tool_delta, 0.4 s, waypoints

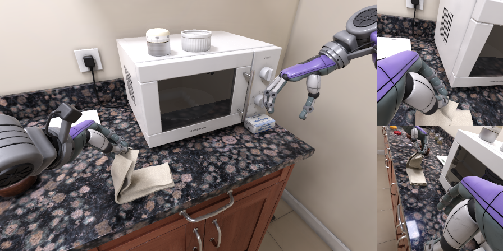R 240 239 415, -15 96 -23, -96 -9 25, 59, tips 15 9 124, 21 84 125, 4 84 126, -13 84 122. L -148 288 333, 60 73 33, 48 -1 -88, 0, tips 17 -43 123, 21 -56 125, 4 -57 125, -13 -52 122. Camera 411, 0 56 83, 100 0 0

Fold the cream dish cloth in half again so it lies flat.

R500500500500500500501t500501500i500499500m500500500r500500500 L471498481499520499500t500493497i499506498m500504498r500500500
